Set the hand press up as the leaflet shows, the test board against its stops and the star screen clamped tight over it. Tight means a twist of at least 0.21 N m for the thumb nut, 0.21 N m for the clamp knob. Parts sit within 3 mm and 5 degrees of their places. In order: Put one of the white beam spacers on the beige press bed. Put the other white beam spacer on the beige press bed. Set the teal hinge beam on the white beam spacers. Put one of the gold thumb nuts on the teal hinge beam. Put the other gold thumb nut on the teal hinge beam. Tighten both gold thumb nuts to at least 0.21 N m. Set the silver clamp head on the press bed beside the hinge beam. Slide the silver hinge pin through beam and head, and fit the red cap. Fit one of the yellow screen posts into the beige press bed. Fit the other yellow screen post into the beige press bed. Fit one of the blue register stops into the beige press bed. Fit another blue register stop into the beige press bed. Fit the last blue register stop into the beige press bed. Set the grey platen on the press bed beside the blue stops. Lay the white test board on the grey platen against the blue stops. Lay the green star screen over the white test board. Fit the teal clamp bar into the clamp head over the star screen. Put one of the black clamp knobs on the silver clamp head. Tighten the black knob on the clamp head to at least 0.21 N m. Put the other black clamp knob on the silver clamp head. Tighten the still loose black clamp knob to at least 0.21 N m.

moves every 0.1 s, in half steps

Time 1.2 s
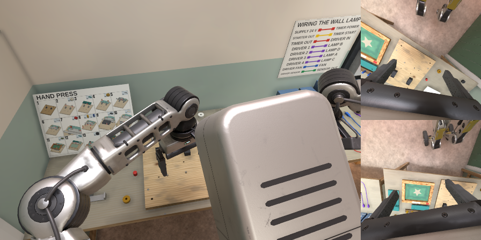C543 R575619333500600500412500452110e639579301 L499628334500600500412500452110e447585285

hold
hold
R502500502500502502500
R502502504500502504500
R504502508498504508500
R505502512497506510500e510520499
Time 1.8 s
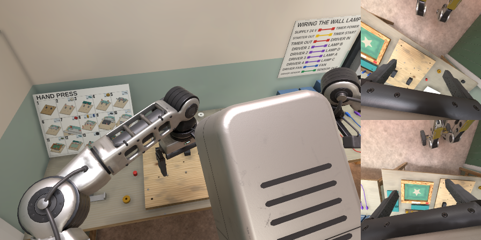C543 R576620334496600499411496454110e640581302 L499628334500600500412500452110e447585285

R507504516497508512500e512524499
R505508518497508514500e514532503
R505510520495508518500e516540505
R505512522493508520500e516546507
R501516524493508520500e511550515
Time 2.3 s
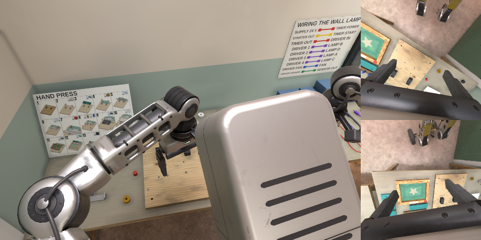C543 R577622340479598495410479461110e644591302 L499628334500600500412500452110e447585285

R496518528493508518500e507550520
R490520530491506518500e502554528
R484524529491502518500e500556530
R478526531491500518500e492550536
R472526533491498516500e488546541
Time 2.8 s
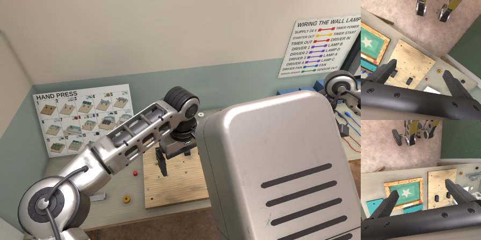C543 R573628348463592488414461467110e644605310 L499628334500600500412500452110e447585285

R464524530491496512500e481542549
R456524530492494508500e471538552
R452524529494492506500e467528554 Le500502500
R448520527496490502500e463514552 Le500502500
R447514525498490498500e457504556
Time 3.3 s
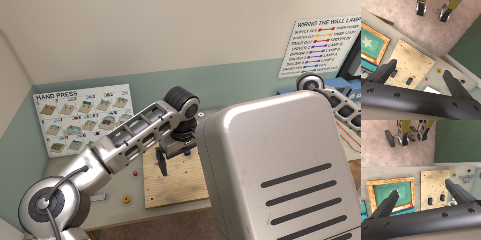C543 R560634356460589479419455463110e636614324 L499628334500600500412500452110e447585285

R447514525498490494500e455494552 Le500500500
R451514525503490490500e453484545
R455508524507492486500e454474541 Le498498498
R461504522507492484500e456470536
R467500524509494482500e454462532
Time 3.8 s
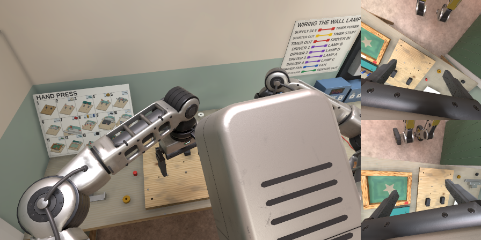C543 R548637362472594479418465455110e623609337 L499628334500600500412500452110e447585285

R473498525511496483500e459456524
R479494525513498483500e465456516
R485492525515498481500e467458512
R491490526515500481500e467456508
R495488524513502485500e472458504
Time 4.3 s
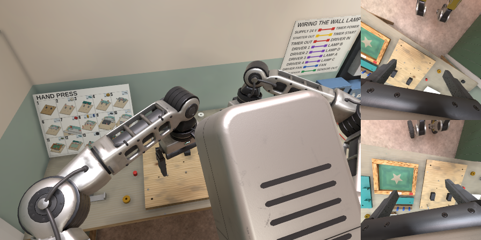C543 R543635369490599491414486451110e613597341 L499628334500600500412500452110e447585285

R499486522513502487500e478464501
R501486520511502487500e482468499
R503488516509502488500e484474499
R503490512506502492500e490480497
R504494508506502496500e494486498
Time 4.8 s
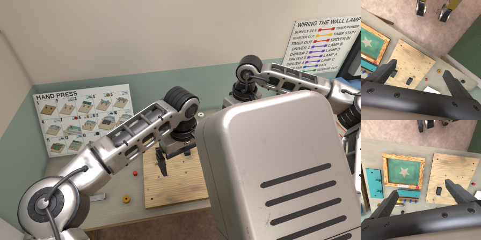C543 R544632374499600499412499452110e608589341 L499628334500600500412500452110e447585285

R500496504504500498500
hold
hold
hold
R500504500 L500502500
R500512500e500512500 L500512500e500514500
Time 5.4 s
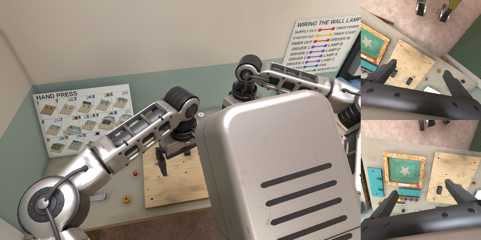C543 R544631374500600500412500452110e608588341 L499628334500600500412500452110e447585285

R500526500e500528500 L500526500e500528500
R500540500e500540500 L500540500e500540500
R500550500e500546500 L500550500e498546500
R500554500e502548500 L500556500e498550502
R500548500e500544500 L500548500e500546502
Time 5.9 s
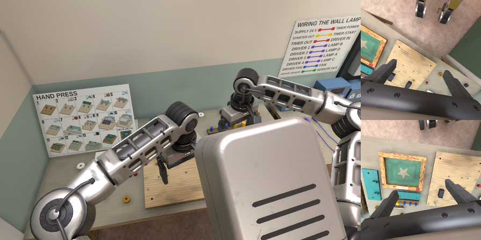C543 R544643374500600500412500452110e608599341 L499640334500600500412500452110e447596285

R500544500e500542500 L500542500e500542500
R500540500e500542500 L500540500e500542500
R500540500e500542500 L500540500e500542500
R500540500e500542500 L500540502e500542500
R500538500e500540500 L500538500e502540500
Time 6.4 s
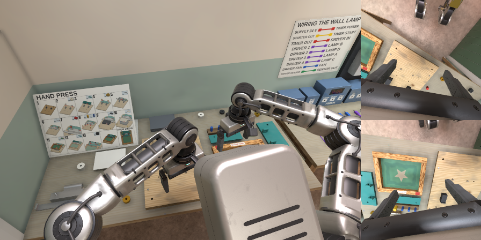C543 R544655374500600500412500452110e608610341 L499651334500600500412500452110e447608285

R500530500e498538500 L500530500e502536498
R500516500e498522500 L500516500e502520498
hold
hold
hold
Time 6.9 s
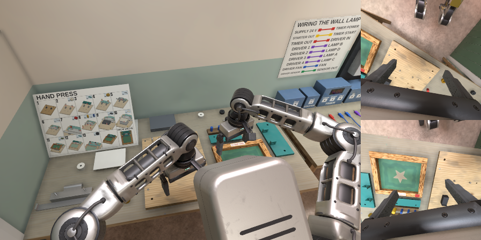C543 R544658374500600500413500452110e608615341 L499655334500600501412500452110e447612285

hold
L500500500
B500500497
B500500490
B500500480
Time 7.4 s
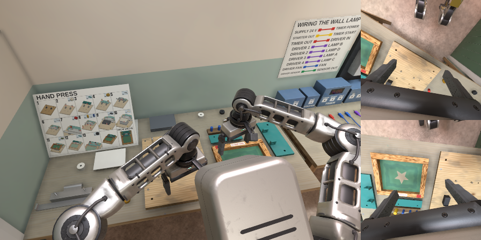C543 R546659374500600500412500453110e609615340 L500655335500600500411500454110e448612286

R502500500 B500500470
L502500500 B500500462
R502500500 B501500454
R502500500 B501500446
B500500439
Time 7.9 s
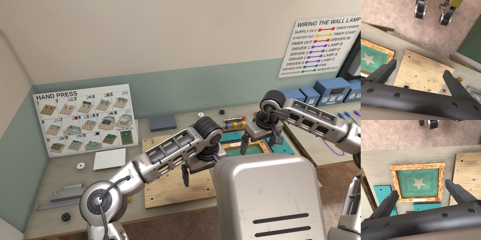C543 R569659370500600500405500469110e624615328 L517655340500600500405500469110e456612299

L502500500 B500500433
B501500428
R500500500 B501500425
B500500422
R500500498 B500500420
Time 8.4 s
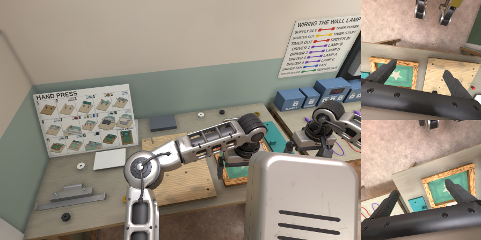C543 R604659355500600500400500497110e644615300 L546655341500600500400500497110e475612319

B501500419
B501500420
R500500500 B501500421
B500500424
B500500428
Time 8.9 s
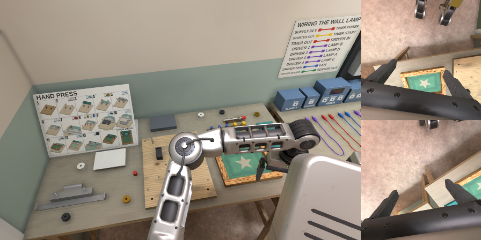C543 R635659330500600500404500527110e657615265 L575655333500600500404500527110e501612333

B501500433
B501500439
B500500446
B500500453
L498500500 B500500461
